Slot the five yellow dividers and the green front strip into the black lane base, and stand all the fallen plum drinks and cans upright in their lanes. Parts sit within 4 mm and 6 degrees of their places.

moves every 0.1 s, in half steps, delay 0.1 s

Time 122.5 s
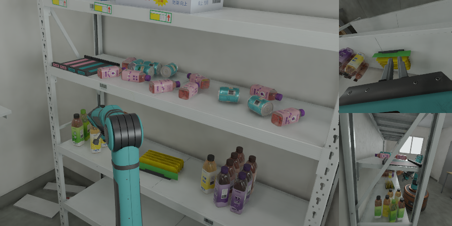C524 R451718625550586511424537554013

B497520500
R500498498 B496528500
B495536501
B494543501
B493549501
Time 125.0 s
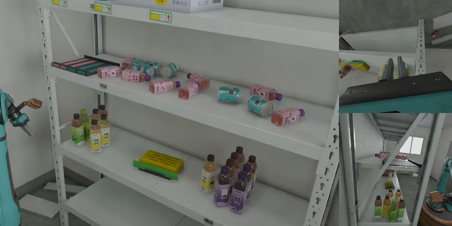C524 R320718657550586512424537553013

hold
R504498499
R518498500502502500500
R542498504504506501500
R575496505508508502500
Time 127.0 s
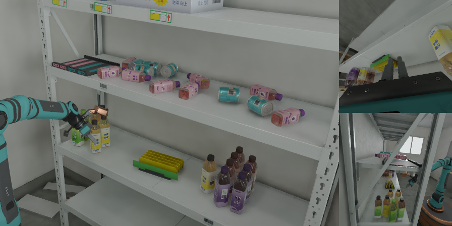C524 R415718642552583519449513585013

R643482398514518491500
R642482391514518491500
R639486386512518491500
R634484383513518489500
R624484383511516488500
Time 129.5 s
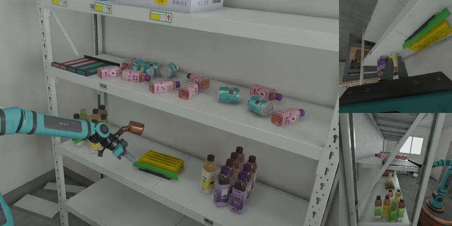C524 R470712593568571519473500596013

R536502547504522511500
R547506564503528515500
R556514585502536517500
R562524603504540519500
R567534612502546519500
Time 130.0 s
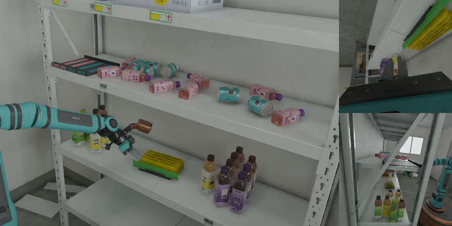C524 R478713603564576510489497599013

R561542617502548519500
R551550616500548516500
R541556616498548516500
R531558608497542512500
R524556594498536510500
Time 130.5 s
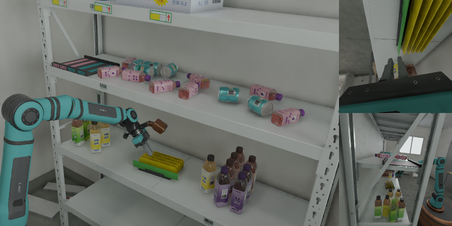C524 R490722627553584490524496597013

R514552571499528506500
R507550549499520504500
R501548529500512502500
R499546514
R499530506
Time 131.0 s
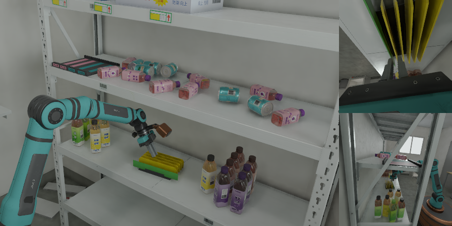C524 R493734642546586479543500590013

hold
hold
hold
R497508495500500502500
R496518493
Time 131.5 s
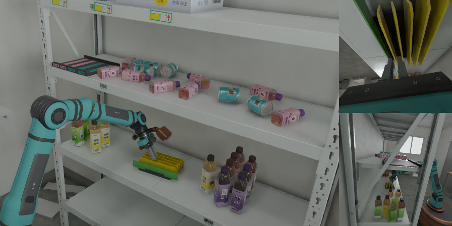C524 R494738643545586478543500590013

R496530493
R497534495
R499536498
R500534498
R500532498
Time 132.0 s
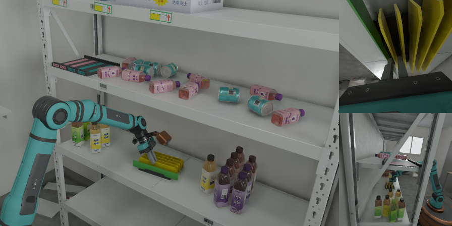C524 R493745642545587478544500590013

R499530498
R499520498
hold
hold
hold
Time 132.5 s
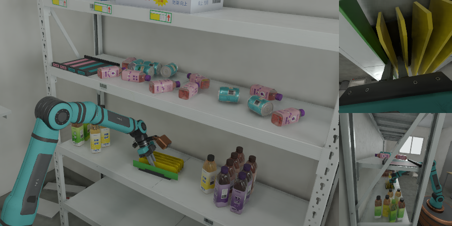C524 R494750642545587478543500590013

R498496500500498500487
hold
hold
hold
hold
R498484500
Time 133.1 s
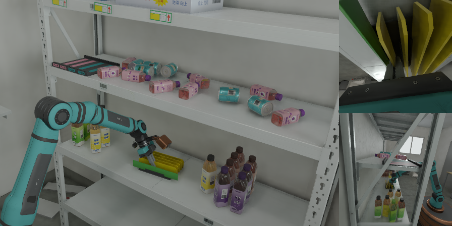C524 R494750642545587478543500590003

R498470500
R498456500
R496454501
R496466501
hold
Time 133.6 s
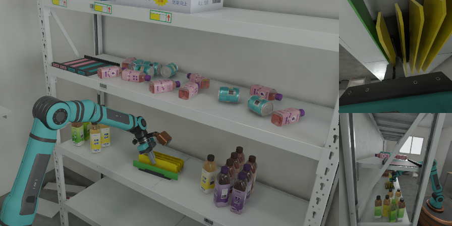C524 R493744642545587479543500590003

hold
hold
hold
R492476498
R480454497500502500500
R453436499500504500500
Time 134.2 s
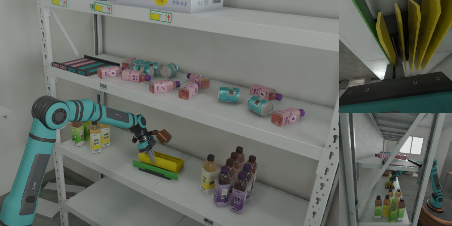C524 R493742642545587478543500590003

R424432499502506500500
R387436499500508502500
R360438494501510506500
R338442483498512508500
R330446471497514512500
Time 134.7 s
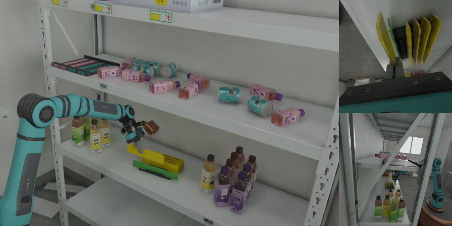C524 R473729642542588477547500588003

R326448462495516513500
R327450456493516515500
R329450448493516515500
R335446443493516513500
R348438446495514511500
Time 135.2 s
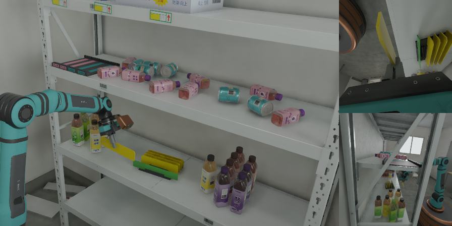C524 R438718633533590470556507582003

R365426454498512510500
R388414470500510508500
R406404482503508507500
R423394495505504505500
R436386504507502504500
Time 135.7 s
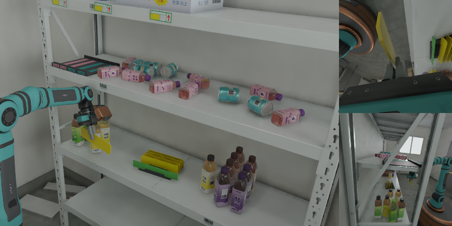C524 R412702626526591467562510578003

R443376514510498502500
R448370521510494502500
R452360528512490501500
R455350533514484501500
R456342539516478502500
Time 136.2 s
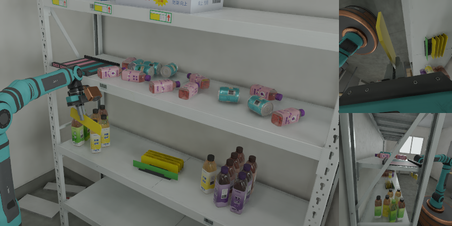C524 R401675630526593475559505581003

R456338541516472502500
R456340547516466500500
R455342551516462500500
R451344554517456498500
R448344558517452498500
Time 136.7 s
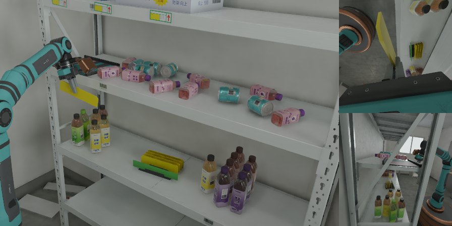C524 R391642640529595492539496592003

R445358559515450495500
R450376564515450495500
R456402574512450494500
R462424584510450492500
R469448598508450492500
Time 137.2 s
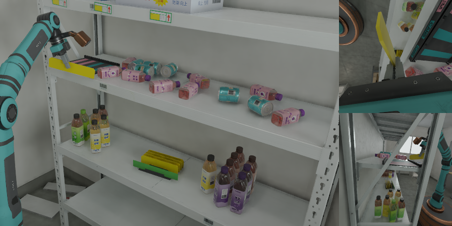C524 R381615653531594512504486599003

R476468612507450489500
R484486630505446487500
R489502645502444484500
R489514654501442480500
R487522653499442479500
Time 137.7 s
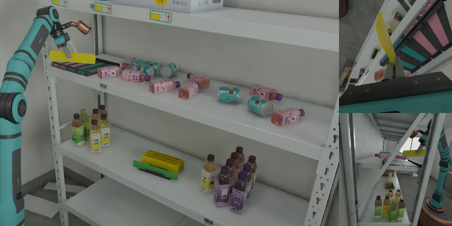C524 R376610679532591526466485593003

R491524644499444479500
R498524633498450481500
R504520616498452483500
R506514600495456487500
R505502577496458489500
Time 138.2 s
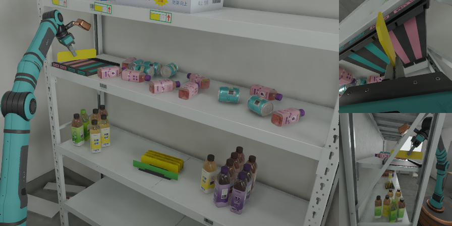C524 R374615707532587536432495573003

R506492555498464491500
R505496530499474494500
R503506513
R501512504500494498500
R500508500
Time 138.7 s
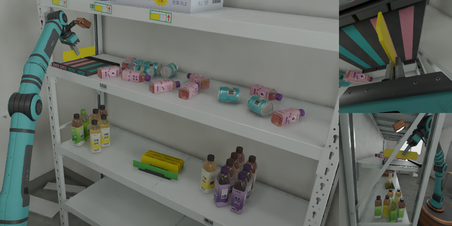C524 R375616717529587541418500558003

hold
hold
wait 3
R503494495
hold
hold
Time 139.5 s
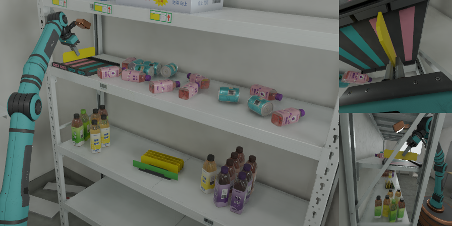C524 R375617717529586541418500557003

hold
hold
R502502490500498500500
R504504484
R504506482
R502506484502498500500
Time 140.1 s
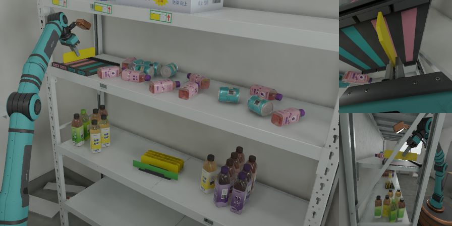C524 R375618716529586541418501557003

R502510490
R502510492
R501506494
hold
hold
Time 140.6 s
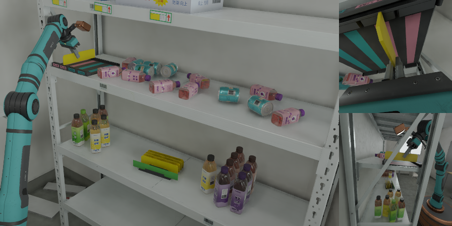C524 R376620715528586542417500556003

hold
hold
R502500499500500500514
R502500499500500500506
hold
R501496496
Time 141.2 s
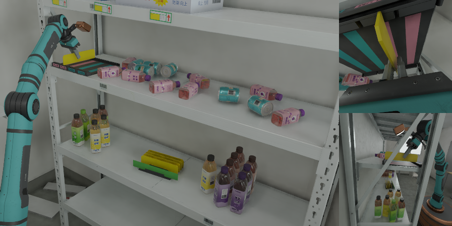C524 R376620715528587541417500556008

R499494494505500497500
R497496493510500494500
R496496489514500491500
R495496487519500488500
R493494484522500487500
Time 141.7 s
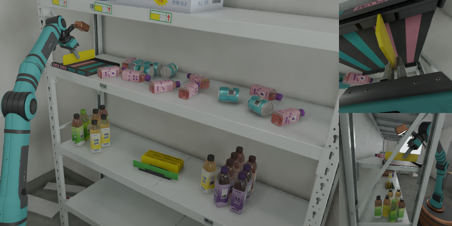C524 R375620714531583546417500556008

R493496484522500485500
R493496484522500485500
R494496482524500485500
R492494482524498485500
R490494481524498483500
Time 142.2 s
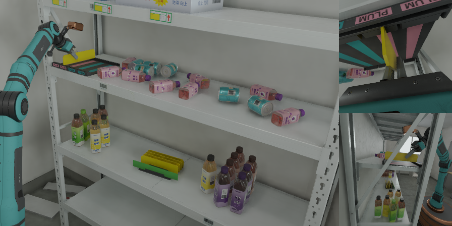C524 R373620712540571558417500556008

R490494481524500483500
R490492481526500484500
R490492481526500484500
R490494481526500484500
R490494481525500481500
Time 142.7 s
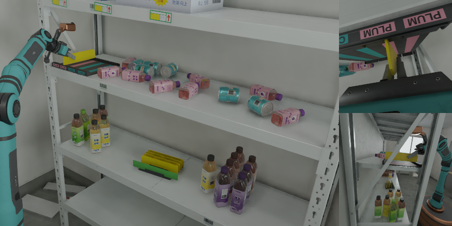C524 R371619708547554570417500556008

R490494481524500483500
R488492481524500483500
R488494481524500485500
R490492481524498485500
R490492481524498485500
